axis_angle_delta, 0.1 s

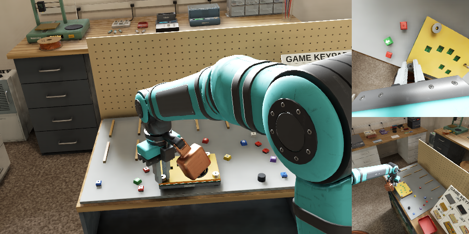R 724 24 786, 1 0 -100, 25 -97 0, 16. Base. Camera -30 287 1412, 81 -34 -49, -42 -91 -6

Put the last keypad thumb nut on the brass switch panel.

position: -0.2 0.0 -0.2; rotation: 0.21 0.98 -0.07 0.6; gripper: 1.2
base: 0.0 0.0 0.0
